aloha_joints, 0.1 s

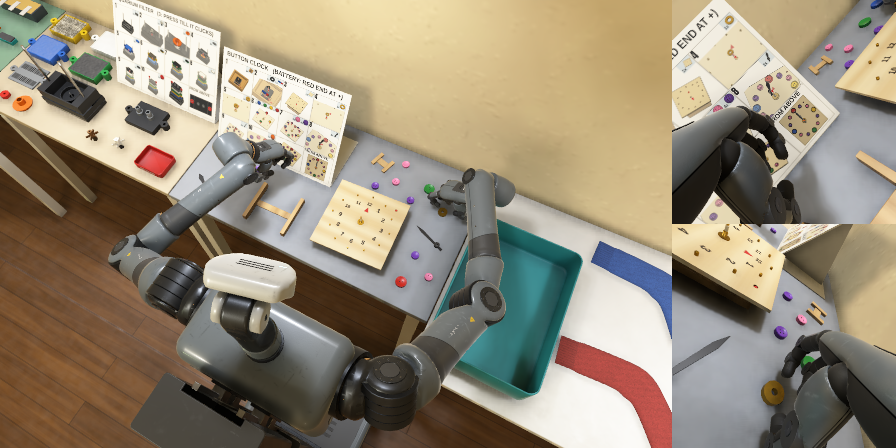R joints 60 32 -51 49 97 -65 -63, 687 -148 19, -1 -2 -100, 21 98 -2, 25, tips 17 18 108, 26 74 109, 6 44 75, -13 40 67. L joints 0 54 -4 121 49 -69 13, 529 330 109, 0 0 -100, -96 27 0, 12, tips 17 -27 107, 26 -66 109, 6 -44 75, -13 -40 67. Torso joints 608. Base. Camera -41 -221 1283, 38 24 -89, 48 -88 -4
[0.007, 0.942, -0.066, 2.119, 0.852, -1.210, 0.227, 0.12, 0.017, -0.027, 0.107, 0.026, -0.066, 0.109, 0.006, -0.044, 0.075, -0.013, -0.040, 0.067, 1.044, 0.563, -0.896, 0.862, 1.690, -1.136, -1.105, 0.26, 0.017, 0.018, 0.108, 0.026, 0.074, 0.109, 0.006, 0.044, 0.075, -0.013, 0.040, 0.067, 0.608, 0.000, 0.000, 0.000]

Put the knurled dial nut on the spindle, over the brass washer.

[0.007, 0.942, -0.067, 2.119, 0.851, -1.210, 0.228, 0.12, 0.017, -0.026, 0.107, 0.026, -0.066, 0.109, 0.006, -0.043, 0.075, -0.013, -0.040, 0.067, 1.039, 0.518, -0.900, 0.814, 1.679, -1.113, -1.127, 0.26, 0.017, 0.018, 0.108, 0.026, 0.074, 0.109, 0.006, 0.044, 0.076, -0.013, 0.040, 0.067, 0.608, 0.000, 0.000, 0.000]
